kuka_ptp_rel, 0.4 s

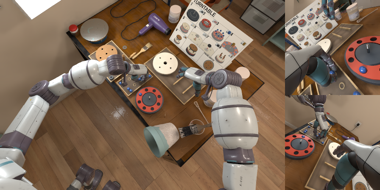R joints -50 137 88 72 117 -63 -44, 899 -215 903, 1 0 -100, 38 92 0, 119, tips 21 -14 151, 30 130 153, 6 130 154. L joints 94 33 -53 96 54 -74 16, 842 60 791, 0 0 -100, -82 57 0, 11, tips 22 -41 153, 34 -70 155, 9 -75 154. Torso joints 280. Base. Camera 481 -184 1695, 29 18 -94, 51 -86 -1

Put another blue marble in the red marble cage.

L: PTP_REL {A1 0.23, A2 -0.03, A3 0.10, A4 0.07, A5 0.14, A6 -0.29, A7 0.05}
L: GRIP(0.0)
